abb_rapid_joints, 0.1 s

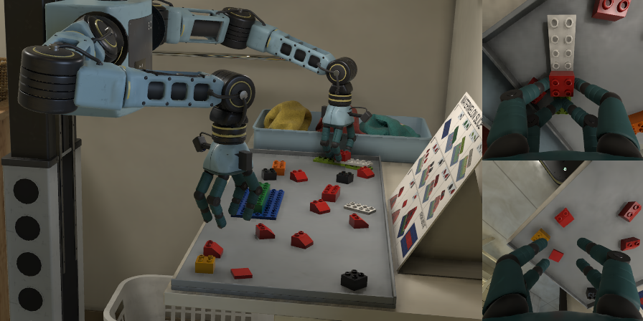R joints 35 87 -44 127 83 -84 -11, 360 -340 100, 0 0 -100, 64 77 1, 42, tips 18 -30 131, 19 29 131, -19 30 131, -19 -29 131. L joints 86 54 -105 70 -87 72 -101, 541 388 36, 0 1 -100, -46 -89 -1, 24, tips 18 19 130, 19 -21 130, -19 -6 130, -19 3 131. Torso joints 680. Base. Camera 552 -1675 559, -12 96 -26, 99 13 3
T_ROB_R: MoveAbsJ [34.9,87.4,-43.6,127.1,83.0,-84.1,-11.0], vmax, fine, tool0;
T_ROB_R: g_MoveTo 42.1;
T_ROB_R: Set_thumb [18.5,-29.5,130.8];
T_ROB_R: Set_index [18.6,28.8,130.7];
T_ROB_R: Set_middle [-18.6,29.6,131.0];
T_ROB_R: Set_ring [-18.6,-29.1,131.3];
T_ROB_L: MoveAbsJ [86.1,53.5,-105.1,70.2,-86.6,72.4,-101.0], vmax, fine, tool0;
T_ROB_L: g_MoveTo 24.4;
T_ROB_L: Set_thumb [18.3,19.2,130.1];
T_ROB_L: Set_index [18.6,-21.4,130.2];
T_ROB_L: Set_middle [-18.6,-5.8,130.4];
T_ROB_L: Set_ring [-18.6,3.4,130.8];
Set_torso [680.4];
Set_base [0.0,0.0,0.0];

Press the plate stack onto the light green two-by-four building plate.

T_ROB_R: MoveAbsJ [35.0,87.3,-43.6,127.0,83.0,-84.2,-11.0], vmax, fine, tool0;
T_ROB_R: g_MoveTo 42.4;
T_ROB_R: Set_thumb [18.4,-30.2,130.7];
T_ROB_R: Set_index [18.6,29.6,130.6];
T_ROB_R: Set_middle [-18.6,29.3,131.0];
T_ROB_R: Set_ring [-18.6,-29.5,131.2];
T_ROB_L: MoveAbsJ [86.2,53.3,-105.1,70.0,-86.5,72.8,-101.3], vmax, fine, tool0;
T_ROB_L: g_MoveTo 9.6;
T_ROB_L: Set_thumb [19.0,-6.4,118.8];
T_ROB_L: Set_index [19.6,19.7,104.2];
T_ROB_L: Set_middle [-18.6,30.4,100.9];
T_ROB_L: Set_ring [-18.6,-34.2,98.0];
Set_base [-0.1,0.0,0.0];
